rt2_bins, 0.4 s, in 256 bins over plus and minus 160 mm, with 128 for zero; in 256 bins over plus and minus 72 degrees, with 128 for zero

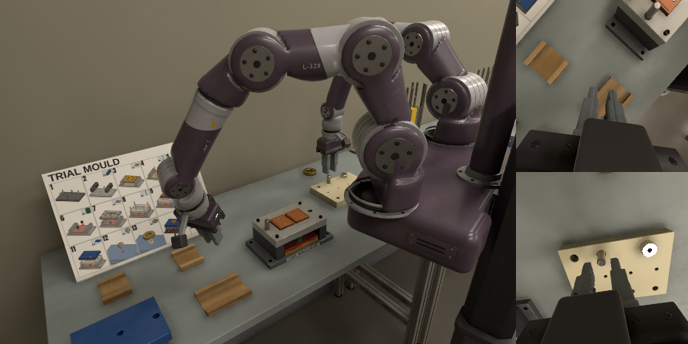R 448 -262 85, 0 0 -100, -22 -97 0, 26. L 393 334 149, 12 -39 -91, -96 -30 0, 14. Base. Camera -158 729 644, 63 -64 -44, -73 -68 -5

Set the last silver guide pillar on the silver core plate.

0 128 129 122 128 128 128 185 128 128 128 128 128 128 216 128 128 128
